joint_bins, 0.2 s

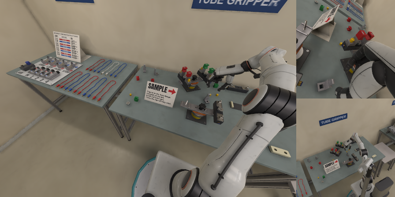R joints 18 39 59 3 107 -133, 699 -66 145, -1 0 -100, 20 98 0, 31, tips 21 30 177, 21 103 178, 9 62 105, -14 57 94, -31 55 85. Torso joints 400. Base. Camera 15 185 643, 61 25 -76, 38 -93 0

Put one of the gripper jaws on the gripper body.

129 111 157 149 89 164 59 128 128 128 128 128 128 128 128 128 128 128 128 128 128 128 128 128 128 128
